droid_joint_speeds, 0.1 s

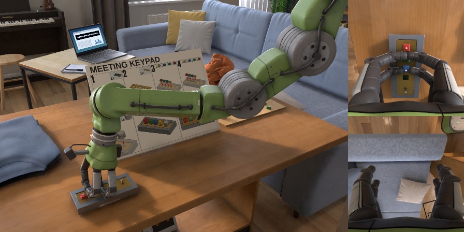R joints 60 66 -10 50 130 134 -20, 387 -735 207, 0 0 -100, 0 100 0, 126, tips 18 -74 147, 18 74 147, -18 74 147, -18 -74 147. L joints 64 5 35 55 145 98 -95, 286 669 23, 2 25 -97, 100 -2 1, 0, tips 18 7 130, 18 -4 129, -18 -13 129, -18 13 129. Torso joints 760. Base. Camera -363 841 574, 75 -48 -46, -53 -85 1

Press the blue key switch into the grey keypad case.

[0.01, 0.02, -0.01, -0.03, 0.03, -0.04, 0.02, 0.00, 0.000, 0.000, 0.000, 0.000, 0.000, 0.000, 0.000, 0.000, 0.000, 0.000, 0.000, 0.000, 0.00, -0.03, 0.06, 0.03, -0.03, 0.08, -0.04, 0.99, 0.000, 0.065, 0.020, 0.000, -0.090, 0.025, 0.000, -0.070, 0.025, 0.000, 0.070, 0.025, 0.000, 0.000, 0.000, 0.00]
